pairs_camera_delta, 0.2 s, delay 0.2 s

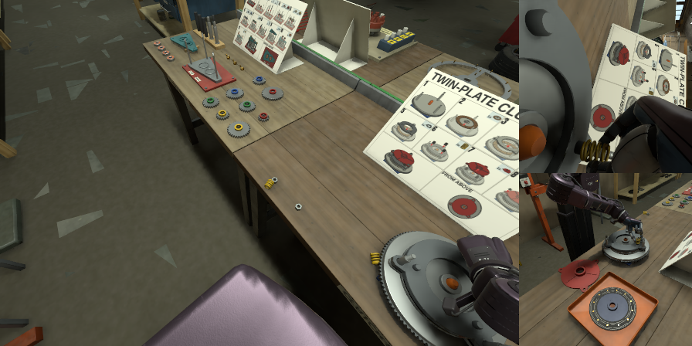R 473 185 453, 74 39 55, 0 -82 58, 9, tips 13 24 104, 13 53 105, 6 37 52, -9 36 47, -18 35 43. Base. Head 50 55. Camera 1433, 0 -58 -82

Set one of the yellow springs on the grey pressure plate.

position x=+0 y=+4 z=+4 grip=-9 thumb thumb_x=+2 thumb_y=+15 thumb_z=-4 index index_x=+2 index_y=-13 index_z=-5 middle middle_x=+0 middle_y=+0 middle_z=+0 ring ring_x=+0 ring_y=+0 ring_z=+0 little little_x=+0 little_y=+0 little_z=+0 | base forward=+0 left=+0 turn_left=+0.0
